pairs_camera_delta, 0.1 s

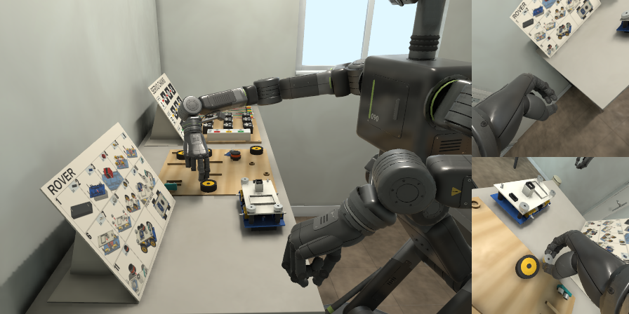R -110 59 1137, -1 93 38, 28 36 -89, 17, tips 15 32 124, 23 64 125, 6 63 125, -10 42 56, -22 42 51. L 124 198 577, 0 93 38, 97 8 -22, 5, tips 15 -37 124, 24 -56 125, 6 -57 125, -10 -40 66, -22 -39 60. Base. Camera 551, 0 -93 -38

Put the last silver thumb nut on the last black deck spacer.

R: position x=+33 y=-9 z=-11 rotation rx=+0.1 ry=-19.2 rz=-8.6 grip=-15 thumb thumb_x=+1 thumb_y=+12 thumb_z=-3 index index_x=-1 index_y=-6 index_z=-2 middle middle_x=-1 middle_y=-5 middle_z=-2 ring ring_x=-1 ring_y=+1 ring_z=+0 little little_x=+0 little_y=+0 little_z=+0 | L: position x=+0 y=+0 z=+0 grip=+1 thumb thumb_x=+0 thumb_y=+1 thumb_z=+0 index index_x=+0 index_y=+0 index_z=+0 middle middle_x=-1 middle_y=+1 middle_z=+0 ring ring_x=+0 ring_y=+0 ring_z=+0 little little_x=+0 little_y=+0 little_z=+0 | base forward=+0 left=+0 turn_left=+0.0
